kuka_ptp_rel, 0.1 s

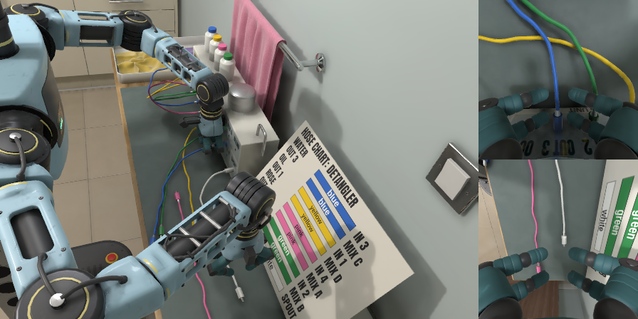R joints 75 82 -76 111 87 -89 29, 417 -384 910, 0 0 -100, 100 0 0, 24, tips 19 -20 109, 19 20 109, -19 20 109, -19 -20 109. L joints 79 22 -93 84 80 -82 -30, 494 57 824, 0 0 -100, 6 100 0, 23, tips 19 20 109, 19 -19 109, -19 -20 109, -19 20 109. Torso joints 659. Base. Camera 224 -723 1590, 31 65 -69, 93 -34 10

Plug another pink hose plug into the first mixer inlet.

L: PTP_REL {A1 0.18, A2 0.15, A3 0.10, A4 0.45, A5 0.10, A6 -0.24, A7 0.26}
L: GRIP(23.5)
